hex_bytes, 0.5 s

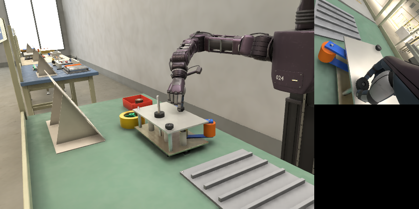R 71 322 961, 0 100 0, -29 0 -96, 13, tips 13 22 104, 13 59 105, 6 36 62, -8 34 55, -18 33 50. Base. Camera 445, -2 30 95, 100 7 0

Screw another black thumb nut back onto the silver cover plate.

7FD7FF8087FE80CAF5FFF8209467568366D27568018017BD8017FF7CC8028057CE800800800
